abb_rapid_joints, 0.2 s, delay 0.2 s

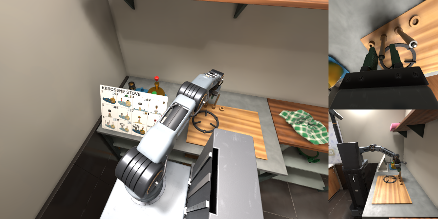R joints 110 72 44 1 51 -5, -167 -629 143, -6 -21 -98, -96 28 0, 32. Torso joints 595. Base. Head -75 52. Camera -41 94 836, 16 -59 -79, -97 -26 0
MoveAbsJ [110.1,72.1,43.9,1.1,51.3,-4.6], vmax, fine, tool0;
g_MoveTo 32.4;
Set_torso [595.1];
Set_base [0.0,0.0,0.0];
Set_head [-74.9,52.1];

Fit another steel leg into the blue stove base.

MoveAbsJ [110.1,73.6,42.9,1.2,50.7,-4.7], vmax, fine, tool0;
Set_head [-74.8,52.1];
